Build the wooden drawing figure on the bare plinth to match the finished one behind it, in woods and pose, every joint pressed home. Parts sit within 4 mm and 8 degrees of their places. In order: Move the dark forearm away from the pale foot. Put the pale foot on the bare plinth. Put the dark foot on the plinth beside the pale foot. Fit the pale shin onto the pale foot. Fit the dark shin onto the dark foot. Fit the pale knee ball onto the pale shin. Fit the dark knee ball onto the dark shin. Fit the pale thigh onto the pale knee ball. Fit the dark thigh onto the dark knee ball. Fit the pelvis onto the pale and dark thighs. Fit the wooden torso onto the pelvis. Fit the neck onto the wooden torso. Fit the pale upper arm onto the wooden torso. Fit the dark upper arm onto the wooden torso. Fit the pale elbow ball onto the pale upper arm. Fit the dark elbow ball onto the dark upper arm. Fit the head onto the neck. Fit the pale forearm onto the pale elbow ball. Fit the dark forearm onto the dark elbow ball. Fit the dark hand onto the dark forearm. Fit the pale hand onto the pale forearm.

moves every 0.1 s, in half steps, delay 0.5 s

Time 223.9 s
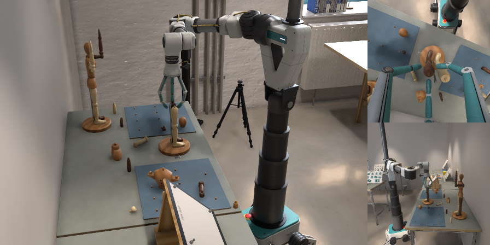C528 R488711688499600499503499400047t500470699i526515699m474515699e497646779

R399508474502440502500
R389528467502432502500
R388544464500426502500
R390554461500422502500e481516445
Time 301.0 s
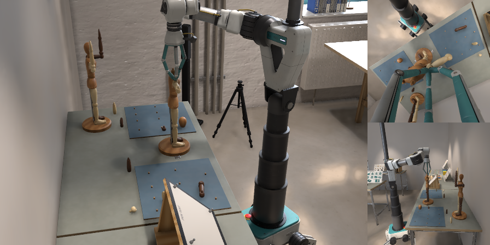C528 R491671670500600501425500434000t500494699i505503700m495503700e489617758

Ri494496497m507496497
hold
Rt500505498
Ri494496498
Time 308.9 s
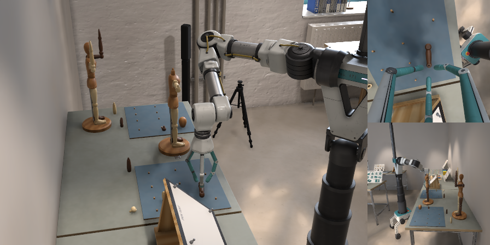C528 R518748588500600500585500448033t500477699i520512700m480511700e530637670

hold
hold
hold
R502496498
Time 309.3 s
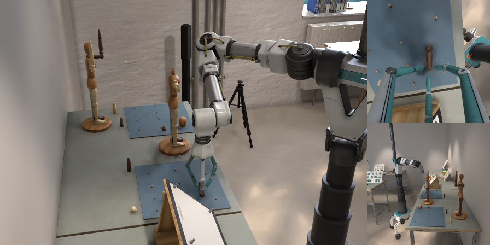C528 R517751588500600500586500449033t500477699i520512700m480511700e529637669

hold
hold
R504496499
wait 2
R504512499500498500500t500501500i499499500m501500500
R506528499
R506538499
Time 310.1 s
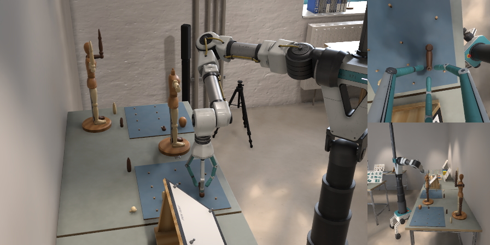C528 R517751588500600500586500449033t500477699i520512700m480511700e529637669

R506538499
R504532499
R504524499
hold
hold
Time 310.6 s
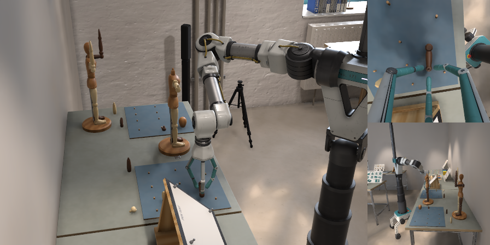C528 R518754587500600500587500450031t500478699i519511700m481511700e528638668

hold
hold
Rt500505500i495497500m504497500
hold
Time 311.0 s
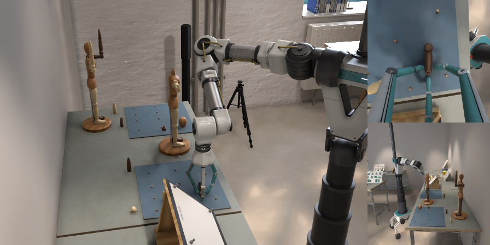C528 R518760587500600500587500450031t500478699i519511700m481511700e527640666

Rt500505500i495497500m505497500
Rt500505500i495497500m505497500
Rt500501500i495497500m505497500
Rt500502499i496498498m504498498
Rt500507497i491495496m508495496
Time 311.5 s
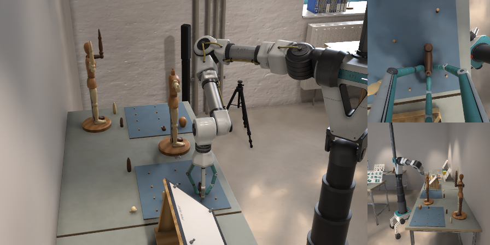C528 R518760587500600500587500450023t500482699i515509700m484509700e527640666

Rt500511496i488493494m511494495
Rt500508498i491494496m509495497
hold
Ri491493497
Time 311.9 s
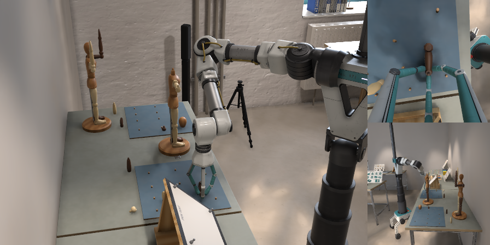C528 R518760587500600500587500450018t500483700i513508700m487507700e527640666

hold
hold
R502474500500504500500
R500446502500510500500
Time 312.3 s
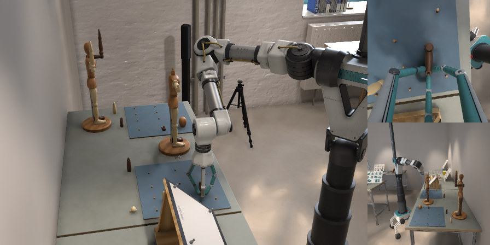C528 R518760587500600500587500450016t500485699i512508699m487507699e527640666

R497412505498530500500
R494390511500552500500
R487374517500570500500
R482370524500580500500
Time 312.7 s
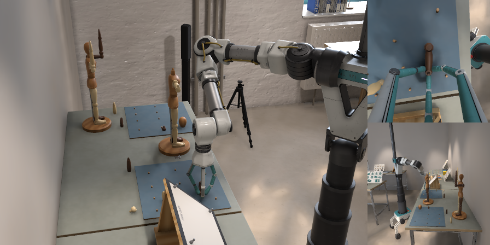C528 R518759587500600500586500450016t500485699i513507699m488507699e527640666

R474370532500584500500t500509497i489492495m510495496
R470374541500588498500t500510497i487491495m512494496e545482550
R463380548500588498500t500511496i487490494m512493495
R460388553500590498500
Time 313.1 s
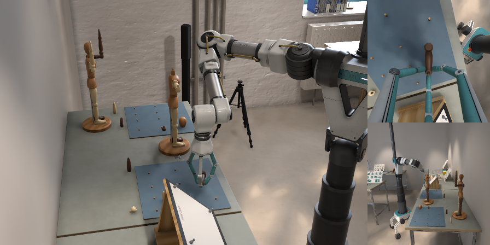C528 R517745588500600499575500433016t500485699i513507700m488507699e530636671

R459394557500590500500
R457400560502590500500t500508498i489492496m509494497
R458404564502590500500t500506498i491493496m507496498
R457410568500590500500t500507498e532502526
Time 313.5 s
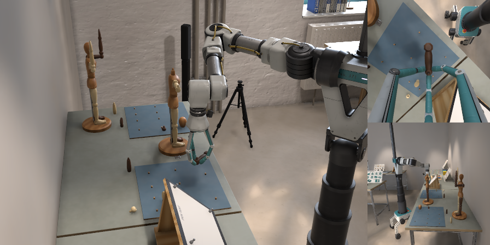C528 R512723594499600499533499405016t500485699i513507699m488507699e537631679

R457414570500590500500
R458418572500590500500
R460420575500590500500
R461424577500590500500
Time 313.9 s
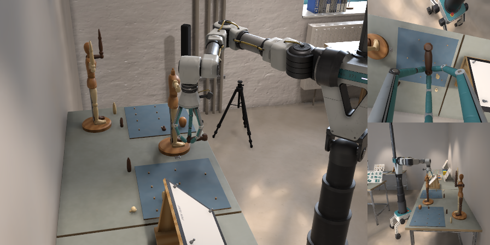C528 R503703606499600499473499404016t500485699i513507699m488507699e546629688

R463426581500590500500e522498516
R464428585500590500500e521488514
R469432586500590500500e525464513
R471434590502590500500e533436514
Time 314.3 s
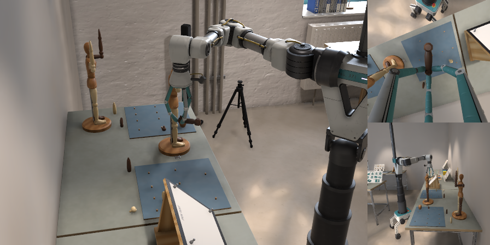C528 R496691617499600499432499427016t500485699i513507699m488507699e550629691

R476434591502590500500e539414510
R476434595500590500500e540416508
R483436597500590502500e540432508
R488440602500590502500e542434506
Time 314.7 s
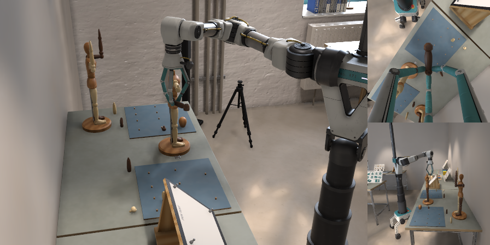C528 R489679631499600499404499473016t500485699i513507699m488507699e554628694

R495444607500590502500e544440505
R504446609500590500500
R515450613500588500500
R526458615500590500500
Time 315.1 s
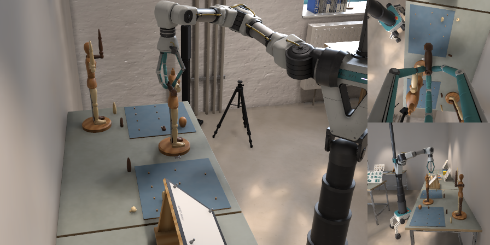C528 R484667649499600500406499533016t500485699i513507699m488507699e563612696

R540470618500590502500
R555484617500588502500
R567504607500586502500e573492520
R574530591500580500500e572512524
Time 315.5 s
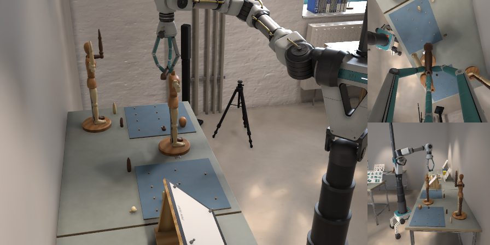C528 R484659666499600500431500573016t500485699i513507699m488507699e569604697

R567558568500574500500e562520522
R552576546500566500500e546520517
R531578524500548500500e525520511
R516566507500532500500
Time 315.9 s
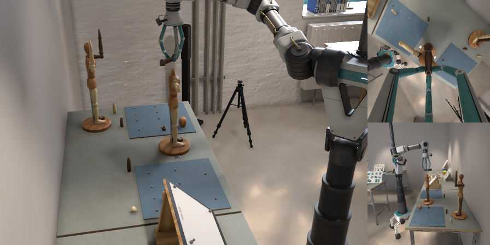C528 R491655687499600500478500598016t500485699i513507699m488507699e581599699

R506542499
hold
hold
hold
